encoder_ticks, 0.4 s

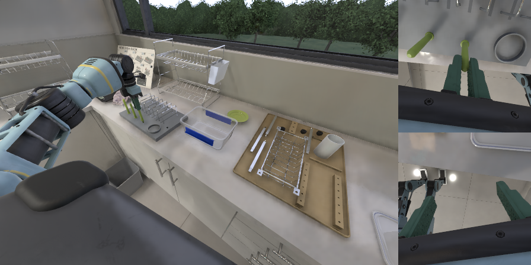R joints 125 79 -74 123 108 -111 36, 354 -381 1107, 0 0 -100, 20 -98 0, 90. L joints 105 56 -69 48 77 -97 -26, 562 590 979, 0 0 -100, -28 -96 0, 11. Torso joints 437. Base. Head 26 43. Camera 171 37 1354, 65 33 -68, 45 -90 0
3466,2948,1200,3452,3272,788,2460,90,3247,2681,1259,2592,2925,941,1756,11,437,0,0,2048,2349,2538

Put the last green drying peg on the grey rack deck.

3466,2947,1200,3452,3272,788,2460,90,3234,2681,1261,2592,2926,952,1756,0,437,0,0,2048,2350,2538
